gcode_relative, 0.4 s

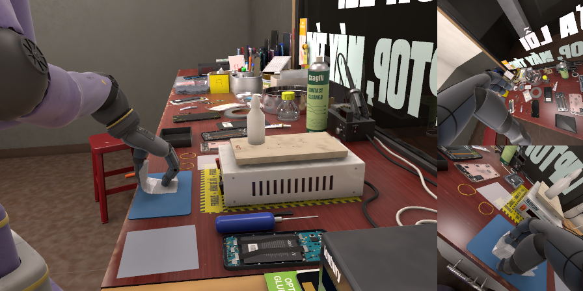R 319 -257 21, -7 10 -99, 71 -69 -12, 32, tips 17 16 108, 26 63 106, 7 63 106. L 500 -28 636, 0 0 -100, -100 0 0, 83, tips 17 11 104, 26 -92 107, 7 -92 107. Camera -69 -799 315, 69 64 -34, 66 -75 -6

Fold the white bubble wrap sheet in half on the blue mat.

T1 G91 G1 X0.3 Y-0.6 Z0.6 A1.1 B1.2 C0.0 S25.5
